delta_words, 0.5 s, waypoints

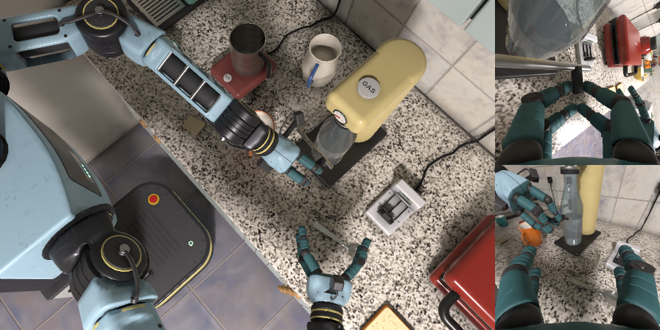R 169 840 77, 18 31 93, 98 -1 -19, 112, tips 19 -66 131, 19 66 131, -19 66 131, -19 -66 131. L 128 842 225, 69 66 -28, 39 -67 -63, 10, tips 18 13 131, 19 -13 131, -19 -7 128, -19 7 128. Camera 986, -1 96 28, 100 1 0

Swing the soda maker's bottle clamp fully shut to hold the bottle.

R right 0 cw 1 close 1t500501500i500500500m500500500r500501500 L right 14 up 2 near 3 tipnear 4 ccw 1 close 10t500494498i501508496m500502499r500498499
